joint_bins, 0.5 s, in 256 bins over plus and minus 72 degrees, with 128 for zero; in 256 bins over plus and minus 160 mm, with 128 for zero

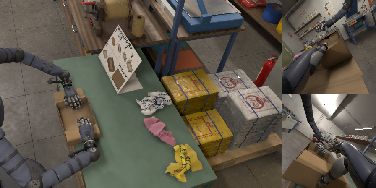R joints 31 42 -41 79 134 -68 -93, 495 -133 931, 1 70 -71, 2 71 70, 96, tips 15 -14 123, 21 105 125, 4 106 126, -12 107 122, -28 104 102. L joints 40 45 -66 75 138 -54 -93, 482 133 835, -6 -52 -85, -17 85 -51, 27, tips 51 -105 75, 26 -141 100, 4 -154 102, -18 -145 98, -40 -123 85. Torso joints 750. Base. Camera 313 -1115 2270, 33 62 -72, 93 -36 11

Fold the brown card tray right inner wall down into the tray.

128 128 128 127 128 127 127 242 128 127 128 128 117 129 128 118 128 128 119 128 129 121 132 128 128 128 128 128 128 128 75 127 127 127 128 128 128 128 128 128 128 128 128 128 129 129 128 128 128 128
